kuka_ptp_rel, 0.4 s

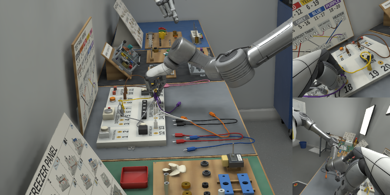R joints 75 59 -54 89 140 -79 -34, 590 -151 342, -41 22 -88, 7 98 21, 73, tips 9 -10 133, 16 112 134, 7 47 80, -11 43 71. L joints 58 24 -73 91 23 -69 89, 691 -47 63, 3 -17 -98, -100 0 -3, 0, tips 17 -40 134, 17 -62 136, 7 -49 68, -12 -46 60. Torso joints 803. Base. Camera 664 1831 734, 3 -94 -34, -100 -2 -5

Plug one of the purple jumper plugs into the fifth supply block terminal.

R: PTP_REL {A1 0.00, A2 -0.04, A3 0.00, A4 -0.10, A5 0.00, A6 -0.05, A7 -0.03}
R: GRIP(73.4)
L: PTP_REL {A1 -0.28, A2 -0.17, A3 -0.12, A4 -0.38, A5 -0.31, A6 0.32, A7 0.01}
